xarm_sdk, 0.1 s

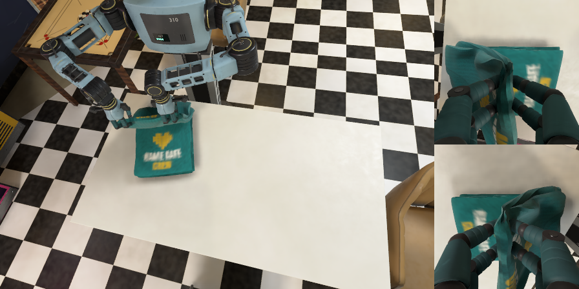R 466 -163 233, 0 0 -100, -98 -20 0, 3, tips 19 -10 128, 19 8 128, -19 10 129, -19 -9 129. L 427 30 231, 0 0 -100, 98 21 0, 4, tips 18 10 128, 19 -10 128, -19 -10 128, -19 10 128. Base. Camera 908 359 1064, -40 -14 -91, -12 99 -10
right.set_servo_cartesian([466.3, -163.5, 233.0, 179.7, 0.2, -78.4])
right.set_gripper_position(21)
right.move_thumb(18.9, -10.5, 128.3)
right.move_index(18.6, 8.5, 127.7)
right.move_middle(-18.6, 9.6, 128.7)
right.move_ring(-18.6, -9.4, 128.6)
left.set_servo_cartesian([427.0, 30.1, 230.8, -179.8, -0.3, 102.0])
left.set_gripper_position(27)
left.move_thumb(17.7, 10.1, 128.0)
left.move_index(18.6, -9.7, 128.0)
left.move_middle(-18.6, -10.3, 128.2)
left.move_ring(-18.6, 10.0, 128.3)
base.move(0.0, 0.0, 0.0)

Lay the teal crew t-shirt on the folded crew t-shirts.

right.set_servo_cartesian([486.6, -158.0, 222.3, 179.8, 0.2, -78.2])
right.set_gripper_position(0)
right.move_thumb(18.3, 14.3, 113.0)
right.move_index(18.6, -25.0, 101.7)
right.move_middle(-18.6, -26.5, 100.3)
right.move_ring(-18.6, 26.8, 100.2)
left.set_servo_cartesian([446.0, 36.1, 221.3, -179.9, -0.3, 102.2])
left.set_gripper_position(0)
left.move_thumb(18.8, -13.1, 113.1)
left.move_index(18.6, 24.6, 101.7)
left.move_middle(-18.6, 25.0, 102.3)
left.move_ring(-18.6, -25.4, 101.7)
